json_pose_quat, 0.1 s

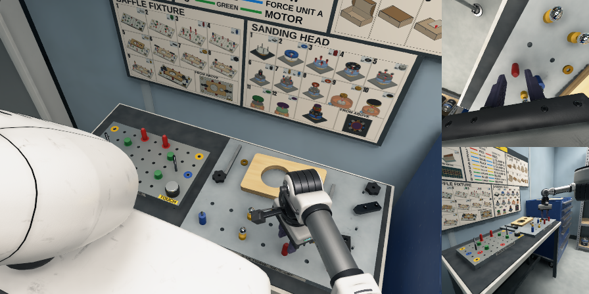R 544 -190 88, 0 0 -100, 70 71 0, 34. Base. Camera 97 -208 887, 62 27 -74, 39 -92 0
{"arm": {"position": [0.544, -0.190, 0.088], "rotation": [0.000, 0.381, 0.924, 0.002], "gripper": 0.034}, "base": [0.000, 0.000, 0.000]}

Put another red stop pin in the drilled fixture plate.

{"arm": {"position": [0.544, -0.190, 0.085]}}
